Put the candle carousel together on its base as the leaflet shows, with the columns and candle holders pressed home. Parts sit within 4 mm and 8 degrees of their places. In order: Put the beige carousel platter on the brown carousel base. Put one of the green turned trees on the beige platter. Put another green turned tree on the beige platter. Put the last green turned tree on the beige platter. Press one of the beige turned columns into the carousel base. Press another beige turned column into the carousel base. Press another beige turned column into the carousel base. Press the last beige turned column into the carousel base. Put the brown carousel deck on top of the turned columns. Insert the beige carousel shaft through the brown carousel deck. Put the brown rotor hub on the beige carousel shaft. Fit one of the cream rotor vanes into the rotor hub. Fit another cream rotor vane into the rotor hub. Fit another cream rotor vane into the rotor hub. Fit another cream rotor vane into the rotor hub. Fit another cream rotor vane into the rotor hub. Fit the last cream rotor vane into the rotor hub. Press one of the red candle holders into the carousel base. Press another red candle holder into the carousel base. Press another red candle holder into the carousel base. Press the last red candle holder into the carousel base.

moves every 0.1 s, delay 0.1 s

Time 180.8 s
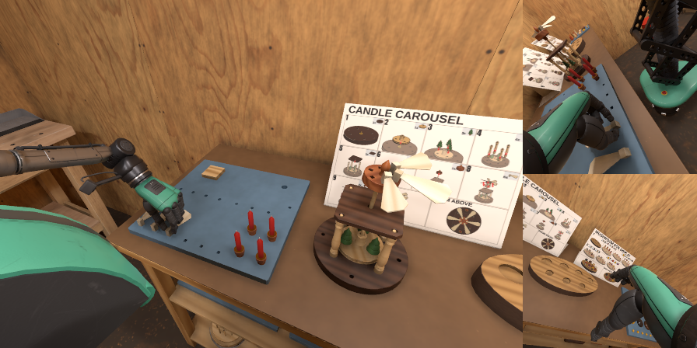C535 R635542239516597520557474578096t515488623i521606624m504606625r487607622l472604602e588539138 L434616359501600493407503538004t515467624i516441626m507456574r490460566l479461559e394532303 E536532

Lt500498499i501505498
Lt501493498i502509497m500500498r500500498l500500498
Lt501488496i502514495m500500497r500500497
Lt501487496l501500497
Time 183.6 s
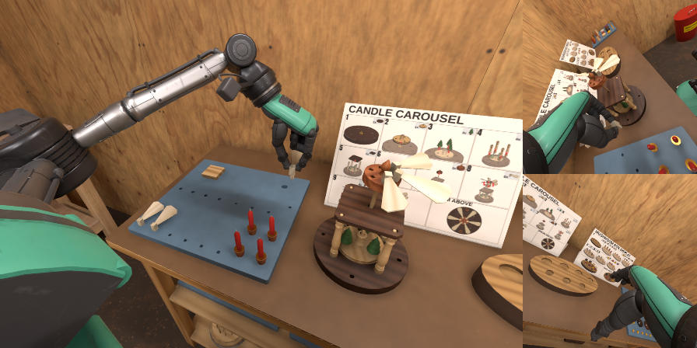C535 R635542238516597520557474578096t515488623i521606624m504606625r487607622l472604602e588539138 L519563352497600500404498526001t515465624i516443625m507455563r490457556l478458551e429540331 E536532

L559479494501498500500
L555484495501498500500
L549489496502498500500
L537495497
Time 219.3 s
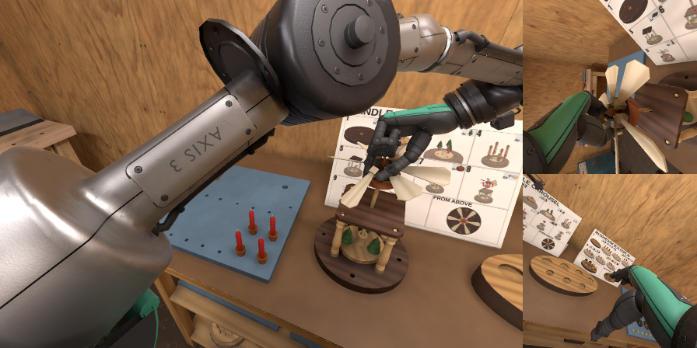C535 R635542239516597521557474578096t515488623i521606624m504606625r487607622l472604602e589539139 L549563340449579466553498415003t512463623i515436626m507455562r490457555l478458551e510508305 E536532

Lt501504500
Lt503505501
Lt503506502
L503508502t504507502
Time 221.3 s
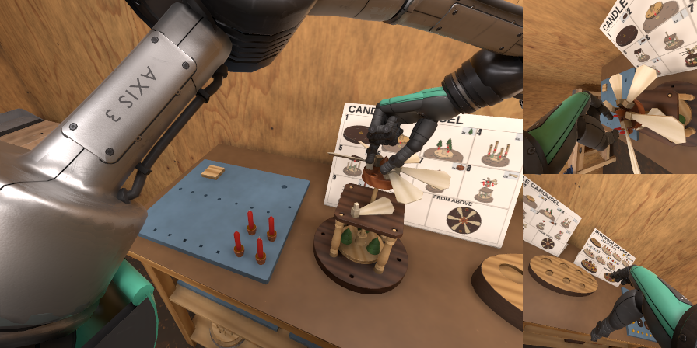C535 R635542239515597521557474578096t515488623i521606624m504606625r487607622l472604602e588539138 L548557342458590485522494403010t514470624i515435626m507456564r490458557l478459552e491493310 E536532

L498489509500530478500m499501508r500502506l501502506e435493529
L497492510498530478500t501501500l501501504
L497495511496528481500m500501503r500500503
L497499511495524484500i499500500m500500502r500500502l500500502
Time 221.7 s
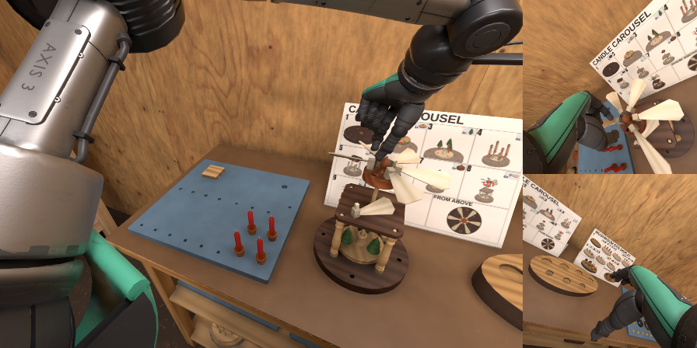C535 R635542239515597521557474578096t515488623i521606624m504606625r487607622l472604602e588539138 L548553346485599495475492403010t515471624i515435626m506457572r490460563l478460557e464493321 E536532

L498503510495518488500r500500502
L498506507496513491500r500500502l500500502
L499506504497508495500m500499501r500500502
Ll501500501
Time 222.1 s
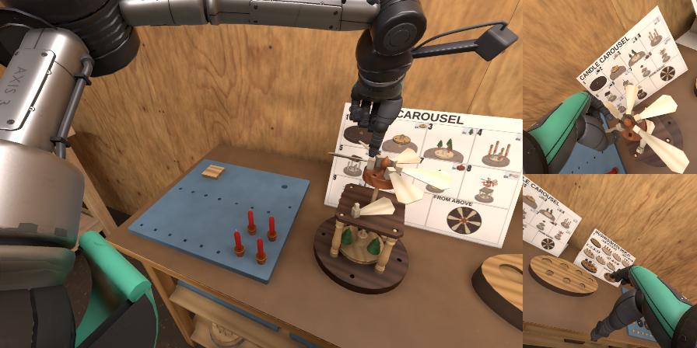C535 R635542238516597520557474578096t515488623i521606624m504606625r487607622l472604602e588539138 L548555349498600491454491411010t515471624i515435626m506457573r490460565l478460559e452499325 E536532

hold
hold
L499506498499502501500
L499512498499503502500
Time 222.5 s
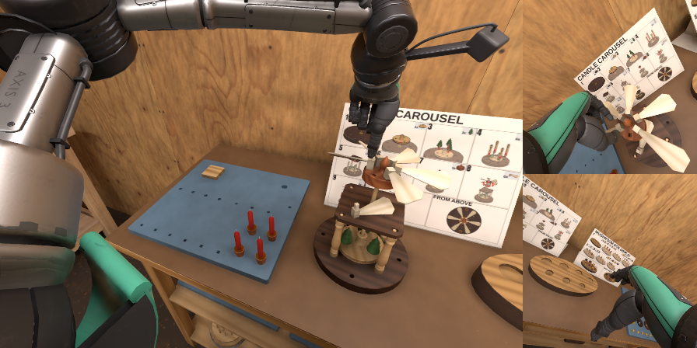C535 R635542239516597521557474578096t515488623i521606624m504606625r487607622l472604602e588539138 L548556348497600491453490412010t515471624i515435626m506456574r490460566l479460559e452499326 E536532

L499513499500502501500e501500500
L500510499e500500500
L500504499e500500500
hold
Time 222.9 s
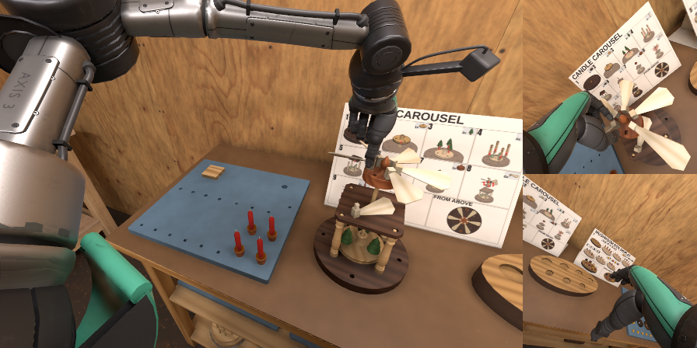C535 R635542239516597520557474578096t515488623i521606624m504606625r487607622l472604602e588539138 L548560348496599491451490413010t515471624i515435626m506456574r490460566l479460559e452500326 E536532

hold
L500501500t500498500i500504500
Lt500496500i501506500
Li501506500
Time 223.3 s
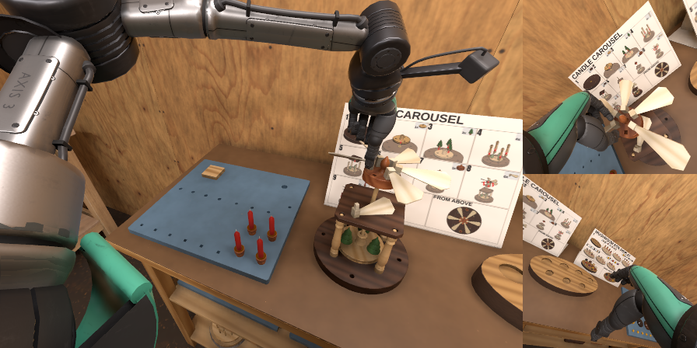C535 R635542239516597520557474578096t515488623i521606624m504606625r487607622l472604602e588539138 L548561348496599491451490413007t515470624i515438626m506456574r490460566l479460559e452500326 E536532

Lt500496500i501505500
Lt500496500
hold
Lt500499500i500504499
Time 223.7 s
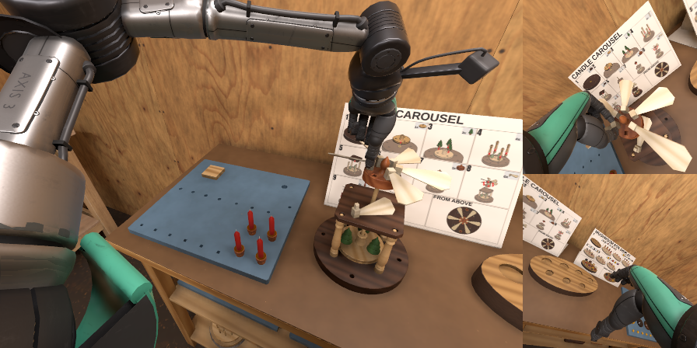C535 R635542239516597520557474578096t515488623i521606624m504606625r487607622l472604602e588539138 L548561348496599491451490413002t515466624i516441626m506456574r490460566l479460559e452500326 E536532

Lt500494498i501510497m500500498r500500498l500500499
Lt501489496i502514495m500500497r500500497l500500497
Li502512495m500500497
Lt501488496i502512496m500500497r500500497
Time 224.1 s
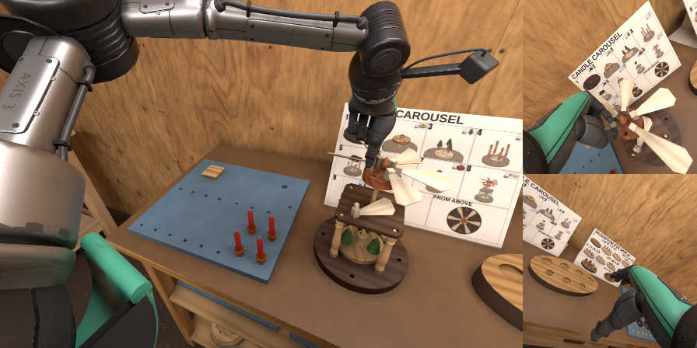C535 R635542239516597520557474578096t515488623i521606624m504606625r487607622l472604602e588539138 L548561348496599491451490413001t515466624i516444625m506456572r490460564l479460557e452500326 E536532

Lt501487496m500500497r500500497l501499498
L499499499t501486496i502513496m500500497l501499498
L497499498502497499500i502514495m500500497r500500497l501499498
L496499497504494498500t501488496i502513495m500500497r500500497l500500498
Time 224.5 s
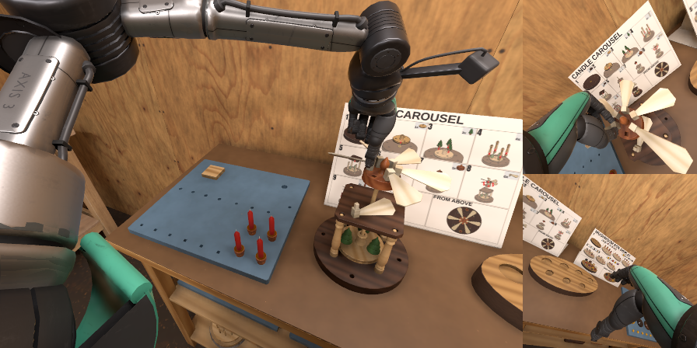C535 R635542239516597520557474578096t515488623i521606624m504606625r487607622l472604602e588539138 L547561347497600492453491412001t515466624i516444626m506456568r490460561l479459555e451499326 E536532

L496499496505492498500t501490497i502511496m500500497l500500498
L498500497506493498500t501492498i502509497m500500497r500499497l500500498
L500500499504499498500t501492498i501508497m500500497l500499498
L500500501501505499500t501493498i501507498m500499498
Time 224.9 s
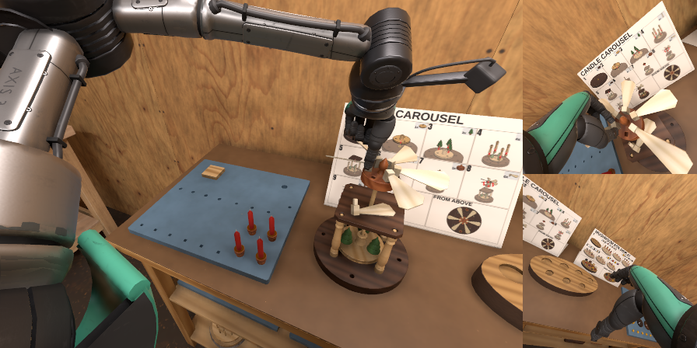C535 R635542239516597520557474578096t515488623i521606624m504606625r487607622l472604602e588539138 L547561347500600499460499409001t515466624i516444626m506456565r490459557l479459552e451498325 E536532

L500500501500505500500r499498499
Li501506498
Lm500500501r500499501l500500501
Lt501494499
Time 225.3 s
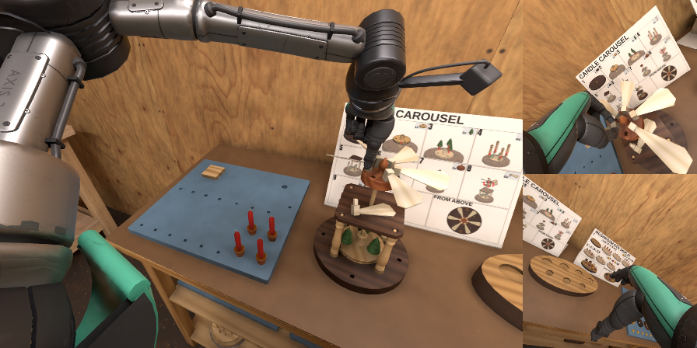C535 R635542239516597520557474578096t515488623i521606624m504606625r487607622l472604602e588539138 L547561347500600499456499410002t515466624i516444626m506455564r490458557l478458552e450498325 E536532

Lm500501502
L498501501t501493498i501507498
L497501502
L498501501t501494498i501506498
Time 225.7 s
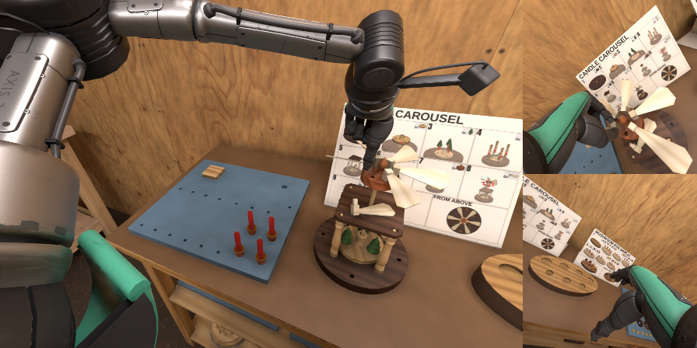C535 R635542239516597520557474578096t515488623i521606624m504606625r487607622l472604602e588539138 L546561347500600499456499410001t515466624i516443626m506456565r490458558l478458553e449499326 E536532

Ll501501501
L500500500r500500501
Lt501493498i501507498
Lt501491497i501509497m500500499r499500500l500500499
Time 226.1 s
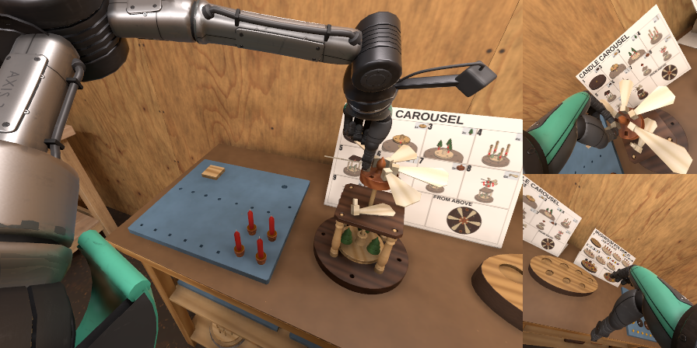C535 R635542239516597520557474578096t515488623i521606624m504606625r487607622l472604602e588539138 L546561347500600499456499410002t515466624i516444626m506456566r490458559l479459553e449499326 E536532

Lt501490497m500499498r499499498
Ll500499498
Lt501493499i501507498
Lt500498499i500502499m500501501r500500501l500500501
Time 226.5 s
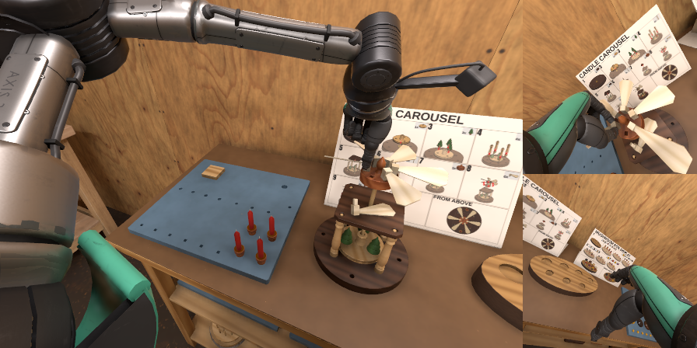C535 R635542239516597520557474578096t515488623i521606624m504606625r487607622l472604602e588539138 L546561347500600499456499410002t515466624i516443626m506455564r490457557l478459552e449499326 E536532

Lt500501500i500499500m500501501
Lt500501500i500499500r500501501
Lt500502500i500498500
Lt500502500i499498500
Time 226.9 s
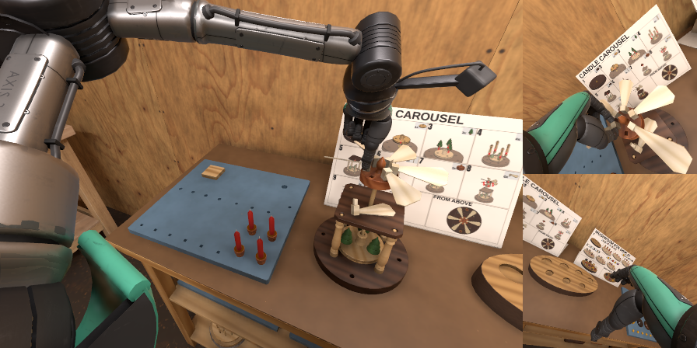C535 R635542239516597520557474578096t515488623i521606624m504606625r487607622l472604602e588539138 L546561347500600499456499410004t515468624i516442626m507456565r490458558l478459553e449499326 E536532

Lt500504500i499496500
Lt500503500i499495500m500500502r500500502l501500501
Lt500501500m500501505l500500502
Lt500499500m500500504l501502503
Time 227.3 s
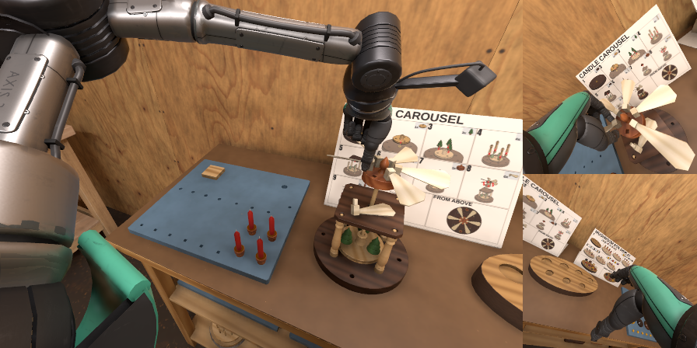C535 R635542239516597520557474578096t515488623i521606624m504606625r487607622l472604602e588539138 L546561347500600499456499410009t515471624i515437626m507456567r490458560l478459554e449499326 E536532

Lm500499504r500500502l501502503
L500499500m500499504r500500502l501501504
L500497500m500500502r500500502
L500495500m500500502r500500502l500500502
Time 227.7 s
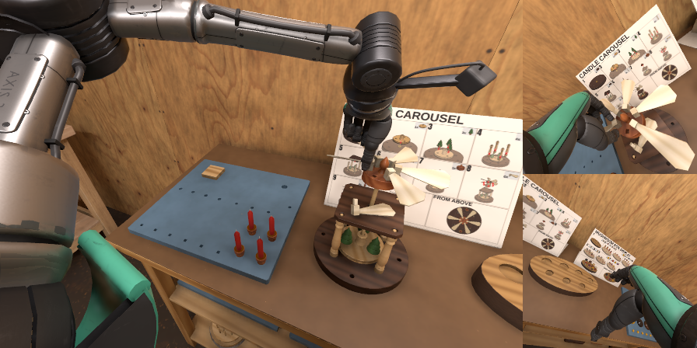C535 R635542239516597520557474578096t515488623i521606624m504606625r487607622l472604602e588539138 L546561347500600499456499410009t515470624i515436626m507456572r490458562l479461558e449499325 E536532

L500493500m499500502r500500502l500500502
L500487500r500500502
L499481500
L499479499m500501501r500501501e498492495
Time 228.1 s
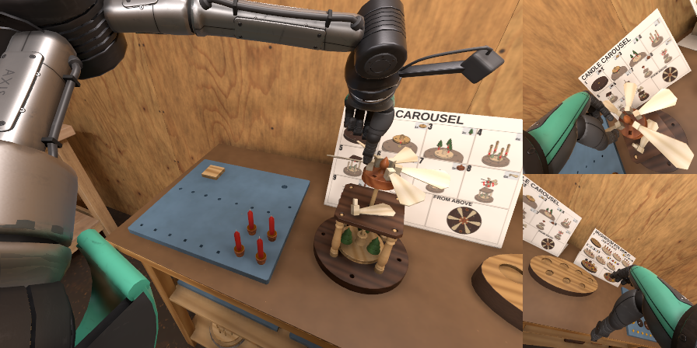C535 R635542239516597520557474578096t515488623i521606624m504606625r487607622l472604602e588539138 L546555347500600499456499410009t515470624i515436626m506456574r490458564l478461560e449498325 E536532

L500480500r500501501
L500487500
Lr500501501
hold
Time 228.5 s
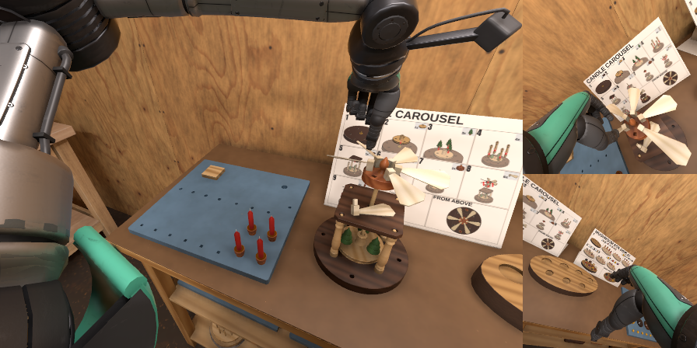C535 R635542239516597520557474578096t515488623i521606624m504606625r487607622l472604602e588539138 L546550347500600499456499410008t515470624i515436626m506457574r490460566l478461560e448496324 E536532

hold
L492498497498498498500t500501500i500499499
L483497493495495495500
L475497488492490491500i500499500
L471500485490486487500
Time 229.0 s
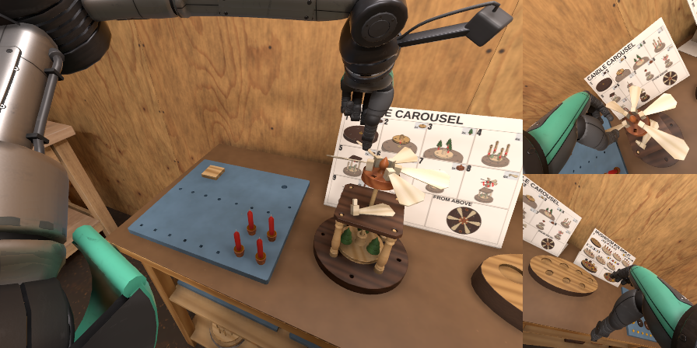C535 R635542239515597520557474578096t515488623i521606624m504606625r487607622l472604602e588539138 L541549345506600494461497408009t515471624i515436625m506457574r490460566l478461560e440498323 E536532

L472505483489485486500e461515496
L476510483488485486500e465518496
L481516484487484485500e468522497
L485520486487484485500
